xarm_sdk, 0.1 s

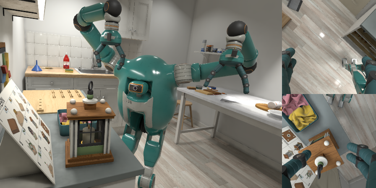R 420 -30 366, 1 1 -100, -32 95 0, 70, tips 0 -44 145, 12 43 146, -12 43 147. L 325 453 338, 30 0 -95, 0 -100 0, 126, tips 0 75 145, 12 -74 147, -12 -74 147. Base. Camera 1147 418 451, -91 -36 -23, -39 92 10
right.set_servo_cartesian([419.6, -30.0, 366.1, 179.7, 1.0, -161.2])
right.set_gripper_position(471)
right.move_thumb(0.0, -44.1, 145.1)
right.move_index(11.5, 42.8, 146.4)
right.move_middle(-11.5, 42.8, 146.6)
left.set_servo_cartesian([325.1, 452.7, 338.2, 179.8, -17.3, 0.0])
left.set_gripper_position(850)
left.move_thumb(0.0, 75.1, 145.4)
left.move_index(11.5, -74.1, 146.5)
left.move_middle(-11.5, -74.1, 146.5)
base.move(0.0, 0.0, 0.0)

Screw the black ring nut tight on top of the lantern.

right.set_servo_cartesian([396.9, -29.5, 368.1, 179.6, 0.5, -156.2])
right.set_gripper_position(476)
right.move_thumb(0.0, -44.9, 145.9)
right.move_index(11.5, 43.2, 146.4)
right.move_middle(-11.5, 43.2, 146.7)
left.set_servo_cartesian([325.1, 452.8, 338.1, 179.8, -17.3, 0.0])
